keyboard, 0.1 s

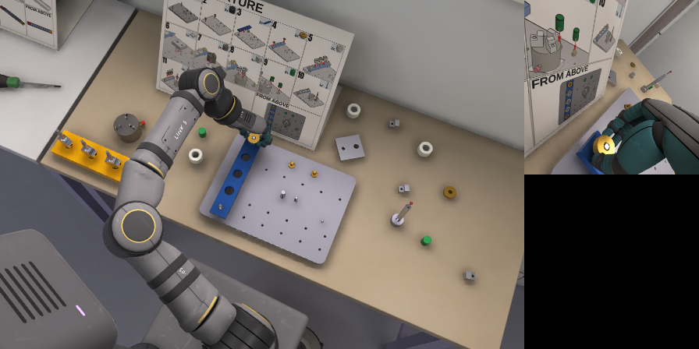R -12 1062 521, 0 100 1, 95 1 -30, 20, tips 13 23 104, 18 55 105, 3 55 105. Base. Camera 1126, 1 93 38, 100 -1 0

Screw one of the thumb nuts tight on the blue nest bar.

> e8 x15
